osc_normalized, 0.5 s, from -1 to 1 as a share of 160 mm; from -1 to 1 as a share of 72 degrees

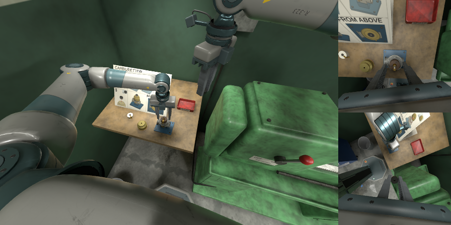R 486 10 1262, 0 0 -100, 88 -48 0, 25. L 527 189 958, 0 0 -100, 21 -98 0, 58. Base. Head 18 52. Camera 128 25 1559, 58 19 -79, 31 -95 0

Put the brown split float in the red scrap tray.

[0.000, 0.000, 0.000, 0.000, 0.000, 0.000, 0.76, -0.002, 0.003, -0.079, 0.000, 0.000, 0.000, 0.09, 0.000, 0.000, 0.000, 0.000, 0.000]
